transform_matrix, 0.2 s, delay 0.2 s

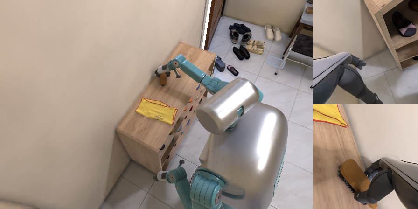R 703 -403 650, 14 -22 -96, 89 45 2, 43, tips 15 16 124, 21 74 125, 4 74 125. L 342 191 543, -19 -7 -98, -92 -33 20, 96, tips 15 12 123, 21 -106 124, 4 -106 125. Camera 169 425 1853, 32 -42 -85, -86 -51 -7
right matrix: -0.431 0.892 0.138 0.703 0.863 0.452 -0.224 -0.403 -0.262 0.022 -0.965 0.650; gripper: 0.043; thumb: 0.015 0.016 0.124; index: 0.021 0.074 0.125; middle: 0.004 0.074 0.125
left matrix: 0.338 -0.921 -0.192 0.342 -0.941 -0.330 -0.070 0.191 0.001 0.204 -0.979 0.543; gripper: 0.096; thumb: 0.015 0.012 0.123; index: 0.021 -0.106 0.124; middle: 0.004 -0.106 0.125

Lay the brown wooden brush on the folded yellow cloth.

right matrix: -0.431 0.892 0.138 0.703 0.863 0.452 -0.224 -0.403 -0.262 0.023 -0.965 0.663; gripper: 0.028; thumb: 0.016 0.037 0.120; index: 0.020 0.059 0.122; middle: 0.004 0.066 0.123
left matrix: 0.335 -0.922 -0.192 0.342 -0.942 -0.328 -0.068 0.191 0.000 0.204 -0.979 0.543
